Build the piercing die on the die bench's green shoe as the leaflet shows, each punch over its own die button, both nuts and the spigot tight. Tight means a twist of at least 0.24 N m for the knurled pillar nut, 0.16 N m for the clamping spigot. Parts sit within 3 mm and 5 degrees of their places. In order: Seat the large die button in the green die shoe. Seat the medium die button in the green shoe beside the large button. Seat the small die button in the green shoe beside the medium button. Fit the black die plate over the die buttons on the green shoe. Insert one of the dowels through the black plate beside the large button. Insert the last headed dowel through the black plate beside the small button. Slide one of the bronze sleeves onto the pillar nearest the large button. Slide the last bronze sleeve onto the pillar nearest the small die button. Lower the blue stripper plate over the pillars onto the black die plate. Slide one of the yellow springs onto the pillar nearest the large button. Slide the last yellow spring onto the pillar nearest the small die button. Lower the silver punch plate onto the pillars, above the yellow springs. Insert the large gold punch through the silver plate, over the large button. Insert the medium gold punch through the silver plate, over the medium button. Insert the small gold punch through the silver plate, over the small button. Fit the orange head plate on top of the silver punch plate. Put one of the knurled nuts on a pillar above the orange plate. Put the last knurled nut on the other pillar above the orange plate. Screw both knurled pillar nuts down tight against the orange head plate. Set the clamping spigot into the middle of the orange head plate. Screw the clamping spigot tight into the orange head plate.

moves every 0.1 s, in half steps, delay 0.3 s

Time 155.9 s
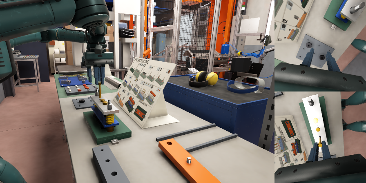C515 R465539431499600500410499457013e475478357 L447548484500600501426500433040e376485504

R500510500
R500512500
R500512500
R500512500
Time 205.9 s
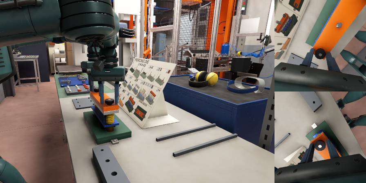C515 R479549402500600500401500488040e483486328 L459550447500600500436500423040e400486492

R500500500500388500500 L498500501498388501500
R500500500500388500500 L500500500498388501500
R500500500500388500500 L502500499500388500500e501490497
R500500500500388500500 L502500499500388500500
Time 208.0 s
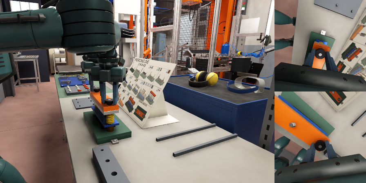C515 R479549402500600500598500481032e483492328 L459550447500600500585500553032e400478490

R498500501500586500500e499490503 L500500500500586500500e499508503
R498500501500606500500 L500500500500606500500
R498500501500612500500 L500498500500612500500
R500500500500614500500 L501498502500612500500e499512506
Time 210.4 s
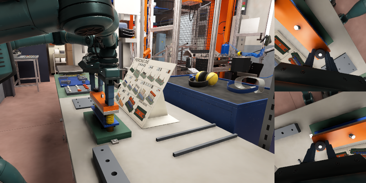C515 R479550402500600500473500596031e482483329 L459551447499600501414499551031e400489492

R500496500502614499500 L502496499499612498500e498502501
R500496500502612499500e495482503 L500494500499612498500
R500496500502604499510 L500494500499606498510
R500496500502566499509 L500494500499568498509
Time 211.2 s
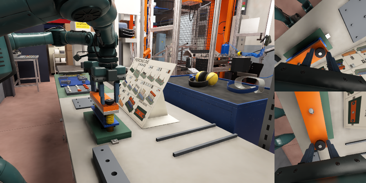C515 R479549402500600500591500542040e481477329 L459550447500600501537499593040e400490493

R500500500500416500500 L499500498500416500500
R500500500500396500500 L500500500500394500500e501490497
R500500500500392500500 L500500500500390500500
R500500500500390500500e502506499 L500498500498390501500
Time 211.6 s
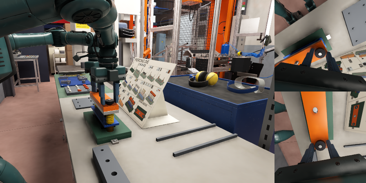C515 R479549402500600500580500560040e481478329 L459550447500600500517500599040e400491493

R500500500500390500500 L498498501498390501500
R500500500499390498500 L498500501501390502500
R500500500499390498500 L500502500501390502500
R500500500500390500500 L502500499498390501500e501488497
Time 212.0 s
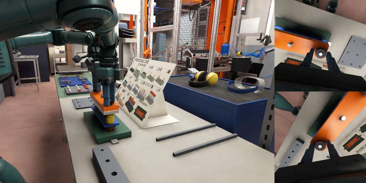C515 R479549402500600500515500599040e482481329 L459550447500600500442501582040e400490493

R500500500500392500500 L500500500498390501500
R500500500500392500500 L500500500500390500500
R500500500500392500500 L500500500500390500500
R500500500500390500500 L500500500500390500500e499488498
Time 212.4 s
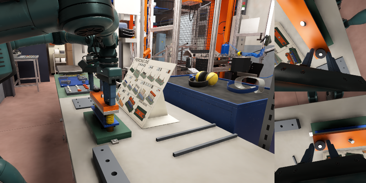C515 R479549402500600500440500580040e482483329 L459550447500600500401500516040e400488493

R500500500500390500500 L500500500498390501500
R500500500500390500500e500500500 L500500500498390501500
R500500500500392500500 L500500500498390501500
R498500501500392500500 L500500500501392502500
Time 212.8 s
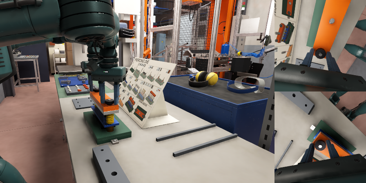C515 R479549402500600500401500513040e483486328 L459550447500600500420501440040e400487492

R500500500500390500500 L499500498501390502500e501488497
R500500500500390500500 L500500500498390501500
R500500500500392500500 L500500500498392501500
R500500500500392500500 L500500500500390500500e500486496
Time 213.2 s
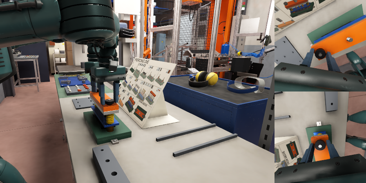C515 R479549402500600500421500439040e483487328 L459550447500600500486500401040e400485492

R500500500500392500500 L500500500500390500500
R500500500500390500500 L499498498500390500500
R500500500500398500500e500500500 L500500500498398501500e499488498
R500500500500434500500 L500500500500434500500
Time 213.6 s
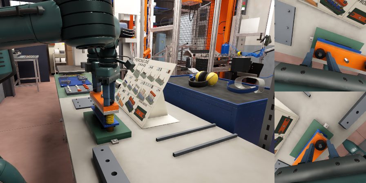C515 R479549402500600500487500401040e483489328 L459550447500600500561500421040e400483491

L500500500500474500500
R500502500500496500500 L500500500500496500500
R500500500500500500479 L500500500500500500479
R500500500
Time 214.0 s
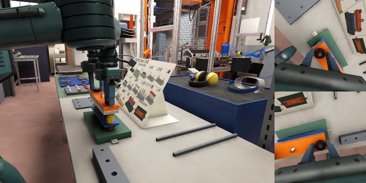C515 R479549402499600500544500410040e483490328 L459550447500600500595500468040e400480491

hold
hold
hold
hold
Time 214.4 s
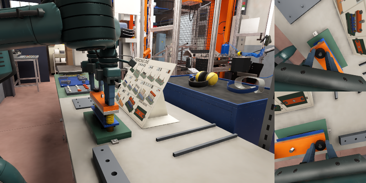C515 R479549402500600500544500410033e483490328 L459550447500600500595500468032e400480491

R500500500500542500500 L500500500500544500500
R500500500500586500500 L500500500500586500500
R500500500500606500500 L500500500500606500500e499510503
R500500500500606500500 L502500499499608498500
R500500500500606500500e498488501 L502500499499608498500
R500500500500606500500 L500500500500606500500
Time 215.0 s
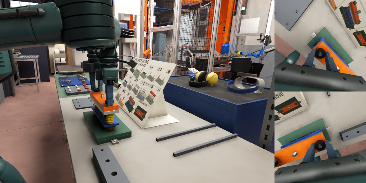C515 R479549402500600500517500401033e483490328 L459550447500600500582500442032e400482491

R500500500500606500500 L500498500500606500500e501508502
R500498500500606500500 L500498500500608500500
R500498500500606500500 L500498500501608497500e498508504
R500498500500606500500 L500498500501606497500
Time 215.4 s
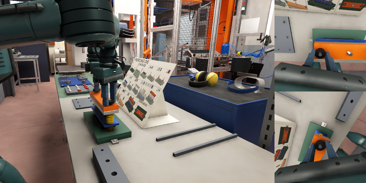C515 R479550402500600500444500417033e483488328 L459550447500600500518500402032e400484492

R500498500500606500500 L502498499502608499500e502502499
R500498500500606500500 L500498500500606500500
R500498500500606500500e498486504 L501498502502606499500
R500498500500606500500 L501498502502606499500
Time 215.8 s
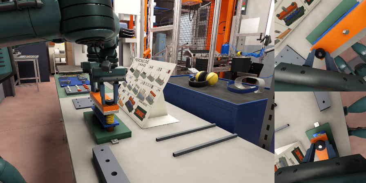C515 R479550402500600500402500480033e483487328 L459550447500600500444500417031e400486493

R500498500500606500500 L501498502502608499500
R500498500500606500500 L503498501501608497500e500502500
R500498500500608500500 L503498501501608497500
R500498500500606500500e497484502 L503498501501606497500
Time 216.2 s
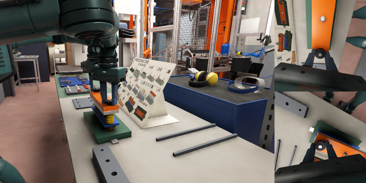C515 R479550402500600500415500553033e482485328 L459551447500600500402500480031e400488493

R500498500500606500500 L503498501501608497500
R500498500500602500500 L503498501501604497500
R500500500500466500500 L500500500500466500500e498498501
hold
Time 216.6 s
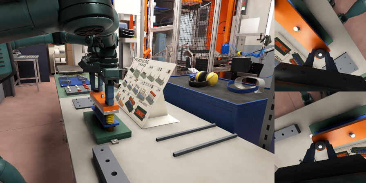C515 R479550402500600500476500597033e482483329 L459551447499600500416500554031e400489493

hold
hold
hold
R500500500500546500500
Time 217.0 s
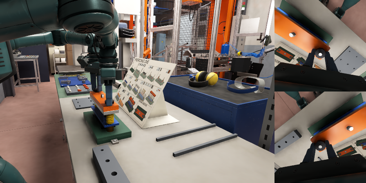C515 R479550402500600500483500599032e482482329 L459550447500600500420500560031e400490493

R500500500500590500500
R500500500500492500500 L500500500
hold
hold
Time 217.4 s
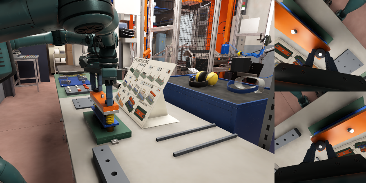C515 R479550402500600500490500600031e482482329 L459550447500600500418500557031e400489493

hold
hold
R500500500500520500500 L500500500500522500500
R500500500500538500500 L500500500500540500500
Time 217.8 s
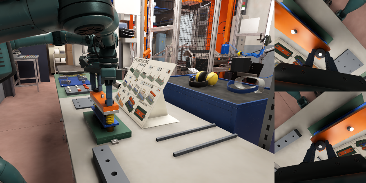C515 R479550402500600499487501599031e482483329 L459550447500600500418500557031e400489493

R500500500500532500500 L500500500500532500500
hold
hold
R500500500500504500514 L500500500500504500515
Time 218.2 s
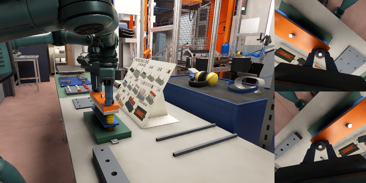C515 R479550402500600499502501600032e482483329 L459551447499600500428500569031e400490493

hold
hold
hold
R500498500 L500498500
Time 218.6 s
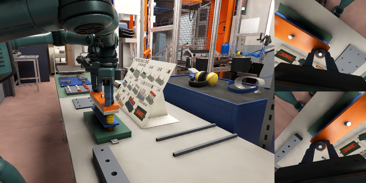C515 R479550402500600499505501600042e482483329 L459551447499600500429500571038e400490493

R500488500 L500484500
R500474500 L499466503
R508456502 L502446518
R520442506 L503438538
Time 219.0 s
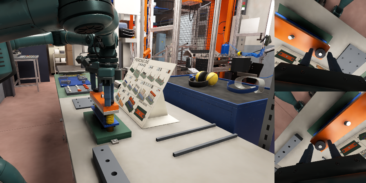C515 R479549402500600499506501600046e482482329 L459550447499600500430500571046e400490493

R541444517501498502500e494476513 L503444557500498500500e472474512
R561452526 L503462562e473482514
R562468525 L502488546e481496512
R549482519500498500500 L501510525e490502506
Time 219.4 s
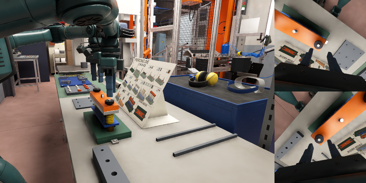C515 R482540403500600500506500600046e481479329 L459539452500600500430500571046e398486494

R531502509 L501514509e497504502
R515514505 L501504502502500499500e500502500
R506514501 L500500500
R501508502
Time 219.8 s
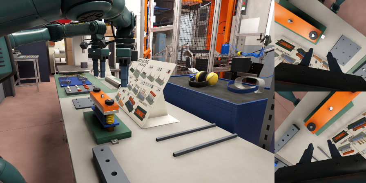C515 R493534407499600500504500600046e480477334 L459537461499600500429500571046e394484496

R500502500
hold
hold
B503503496
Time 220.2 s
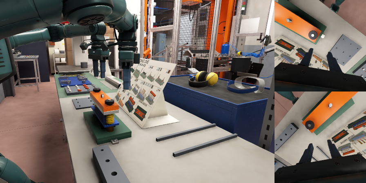C515 R494536408499600500504500600046e481478335 L460537461500600500429500571046e394485496

B508510489
B515517481
B520523475
B525527469
B529531464
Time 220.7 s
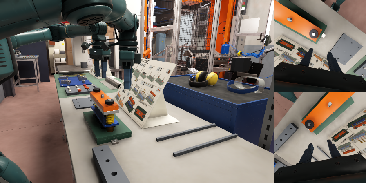C515 R496536408499600500506500600046e481478335 L462537462500600501431499572046e396485498

B531533461
B532535460
B531534461
B529532463
